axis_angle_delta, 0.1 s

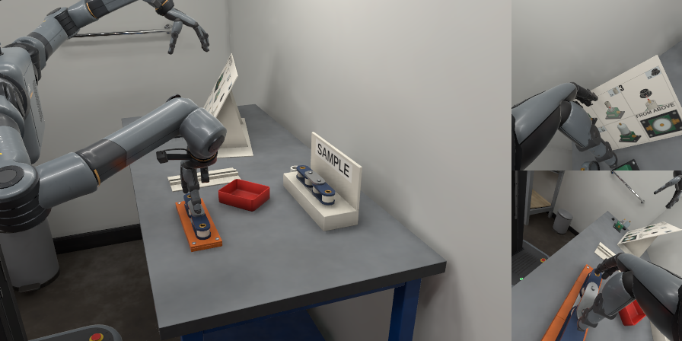R 456 -304 73, 0 2 -100, 5 100 2, 87, tips 18 -5 124, 28 98 125, 6 98 125, -14 43 57. L 592 281 322, 1 0 -100, -100 0 -1, 96, tips 17 13 122, 29 -106 123, 6 -107 125, -18 -107 121. Base. Camera 273 -1265 560, 30 86 -40, 94 -34 -2

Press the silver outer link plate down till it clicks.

right position: 0.2 3.5 -0.1; rotation: -0.96 -0.28 0.00 1.4; thumb: -0.1 0.0 0.0; index: 0.0 -0.1 0.0; middle: 0.0 0.1 0.0; ring: 0.0 -0.1 0.5
left position: 0.0 0.1 0.0; rotation: -0.72 -0.69 0.06 0.1
base: 0.0 0.0 0.0
